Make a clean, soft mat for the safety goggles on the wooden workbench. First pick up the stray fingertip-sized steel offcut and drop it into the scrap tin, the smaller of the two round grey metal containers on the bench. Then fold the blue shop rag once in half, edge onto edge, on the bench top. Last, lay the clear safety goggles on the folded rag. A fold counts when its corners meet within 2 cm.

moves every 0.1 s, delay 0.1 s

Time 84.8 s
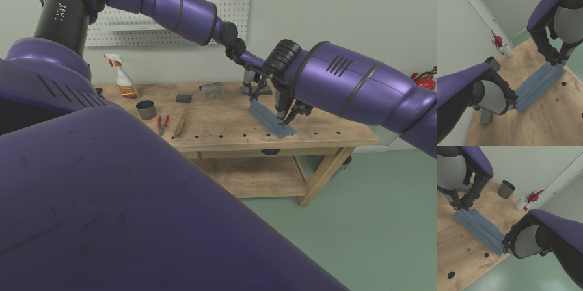C546 R574617409503600504580495559000t527571719i542590720m510590720r482575598l461573589e612548284 L548617461505600502404505471000t526434719i541414719m511413719r482425598l461427589e410499403

R472504485502500495500 L474503490501500495500
R476506488502500494500 L482506493501500494500e485518502
R492505494503500493500 L493505497502500493500
R509504502505500491500 L503504503503499492500
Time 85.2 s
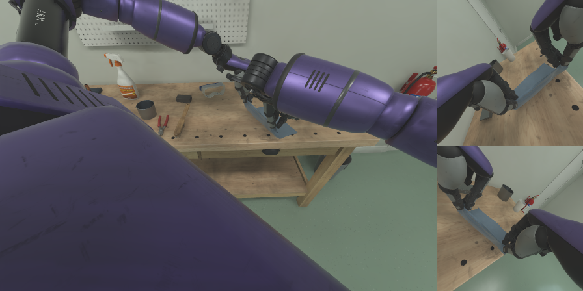C546 R564618404512599510580485559000t527571719i542590720m510590720r482575598l461573589e609548285 L541618457516599506406517472000t526434719i541414719m511413719r482425598l461427588e393502400

R520504508505500491500 L513504507503498492500
R523505510505500492500 L519505509503498492500
R523505510505500492500 L520506509504499491500
R522507508506500492500e503512499 L519507508505499491500
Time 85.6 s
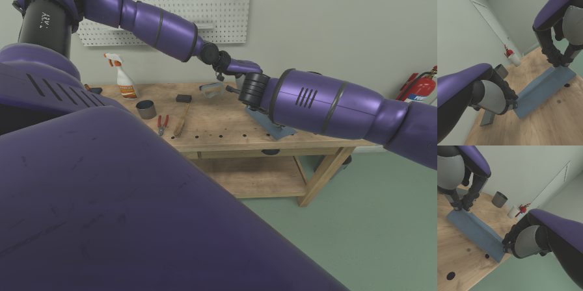C546 R573620409526595518576469556000t527571719i542590720m510590720r482575598l461573589e608547285 L548620461528595511409530471000t526434719i541414719m511413720r482425598l461427588e393505401

R519509508506500493500e504523498 L516509508504498491500
R518512507505500494500e503530498 L517510507504499491500
R517514507504500494500e503526497 L515513507504499492500
R515515506505500494500e501520498 L513513507503499492500
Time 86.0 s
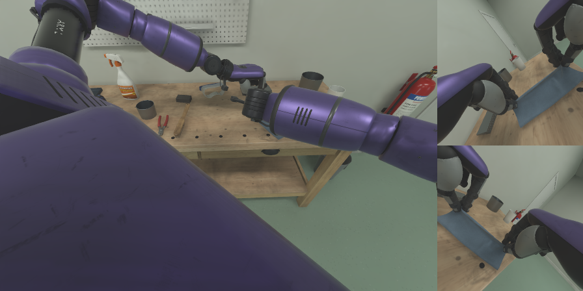C546 R582624413535590525573457554000t527571719i542590720m510590720r482575598l461573589e610553285 L557624465539591516414542472000t526434719i541414719m511413720r482425598l461427588e399510405

R514512505505500495500e501523498 L512511504502500493500
R512509504504500496500e502528496 L509509504503500494500e519525511
R508507502e501521497 L505506502502499495500
Re499512499
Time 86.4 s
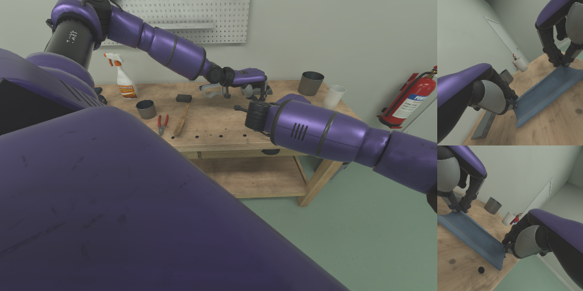C546 R588629416540587529570450552000t527571719i542590720m510590720r482575598l461573589e611561283 L563629468546587518417550473000t526434719i541414719m511413720r482425598l461427588e402519408

hold
hold
hold
hold
